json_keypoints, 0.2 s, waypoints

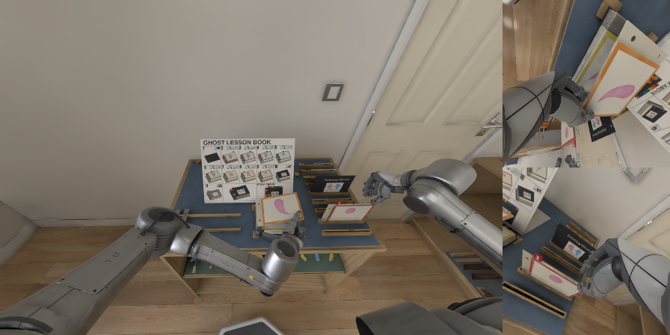R 424 -527 977, 0 0 -100, 98 -18 0, 18, tips 16 33 134, 25 68 135, 6 68 135, -12 69 131. L 444 -265 905, 76 -65 7, 4 15 99, 0, tips 17 -42 134, 26 -58 135, 7 -57 135, -11 -47 60. Base. Head -12 41. Camera 136 -21 1464, 73 -15 -66, -20 -98 0
{"right": {"points": [424.9, -527.5, 1096.5, 405.4, -523.8, 976.6, 443.3, -530.8, 976.4], "thumb": [15.7, 33.2, 134.2], "index": [24.5, 67.8, 135.4], "middle": [6.3, 68.0, 135.5], "ring": [-11.7, 68.5, 131.3]}, "left": {"points": [353.5, -187.1, 896.4, 444.8, -263.5, 914.8, 444.0, -266.6, 895.1], "thumb": [17.1, -41.6, 134.1], "index": [25.6, -58.2, 135.4], "middle": [6.6, -57.1, 134.6], "ring": [-10.8, -46.8, 60.4]}, "base": [0.0, 0.0, 0.000], "head": [-0.205, 0.724]}

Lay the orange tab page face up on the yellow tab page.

{"right": {"points": [424.4, -527.7, 1097.3, 405.5, -524.0, 977.4, 442.3, -530.8, 977.2], "thumb": [15.9, 33.7, 134.3], "index": [24.5, 67.6, 135.5], "middle": [6.3, 68.2, 135.6], "ring": [-11.7, 69.0, 131.3]}, "left": {"points": [353.9, -186.6, 893.8, 445.0, -263.3, 912.0, 444.0, -266.5, 892.2], "thumb": [16.1, -57.5, 127.8], "index": [23.4, -47.8, 131.2], "middle": [6.3, -49.9, 130.5], "ring": [-10.8, -46.9, 60.4]}, "base": [0.6, -0.7, 0.001]}
